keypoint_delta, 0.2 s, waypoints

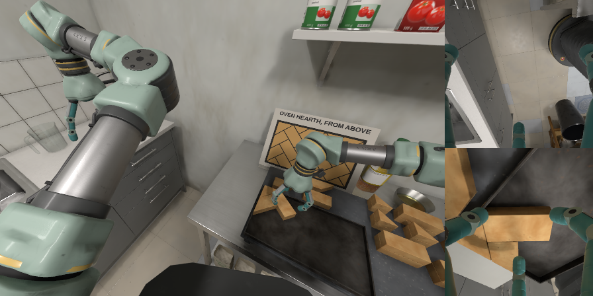R 242 518 342, -6 100 -2, -25 -4 -97, 82, tips 0 -48 146, 42 24 146, -43 25 147. L -364 253 429, 0 100 0, 99 0 -14, 142, tips 0 82 147, 71 -41 147, -71 -41 147. Base. Camera 632, 0 63 78, 100 0 0

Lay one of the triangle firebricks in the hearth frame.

R499489501501501499501500499t500500500i500500500m501500500 L500500500 B500500500
